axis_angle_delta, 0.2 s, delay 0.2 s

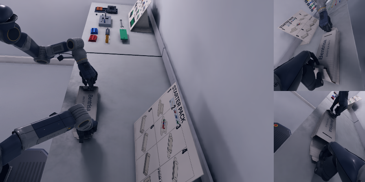R 463 -160 850, -2 -14 -99, 14 98 -15, 5, tips 17 32 106, 18 60 107, 7 44 74, -10 40 66, -21 39 60. L 449 146 893, 4 -5 -100, -60 80 -7, 13, tips 12 -28 105, 18 -67 109, 6 -44 66, -10 -41 58, -21 -41 53. Base. Camera 571 -805 1634, 12 78 -61, 99 -7 10

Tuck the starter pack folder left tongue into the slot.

right position: 0.0 0.1 -0.7; rotation: -0.94 0.31 0.15 0.6; gripper: 1.3; thumb: 0.0 0.0 0.0; index: -0.3 1.6 0.7; middle: -0.1 0.0 0.0; ring: 0.0 0.0 0.0; little: 0.0 0.1 -0.1
left position: 0.1 -0.3 -0.2; rotation: -0.05 0.09 0.99 0.5; gripper: 0.0; thumb: 0.6 -0.3 0.0; index: 0.0 0.5 -0.3; middle: 0.0 0.0 0.0; ring: -0.1 0.0 0.0; little: 0.1 0.1 0.1
